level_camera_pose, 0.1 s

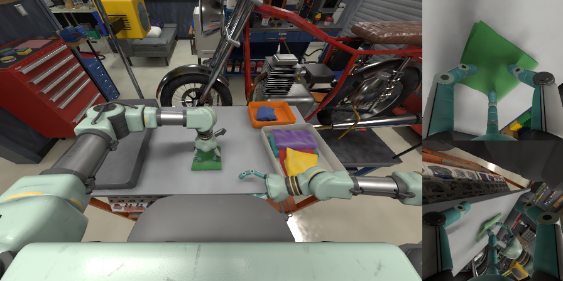R 128 538 177, -80 60 10, -58 -80 18, 88, tips 0 -52 147, 45 26 147, -45 26 147. L -21 574 357, 2 100 0, 88 -2 -48, 61, tips 0 39 147, 33 -19 147, -33 -19 147. Base. Head 0 52. Camera 1489, 0 79 61, 100 0 0
R532635294420560510442420518088t500500500i500500500m500500500 L495644339502600500588498452061t500500500i500500500m500500500 B500500500 E500500

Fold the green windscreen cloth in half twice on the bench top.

R531635293418557510443418508088i499499499 L495644339499600500587500451061
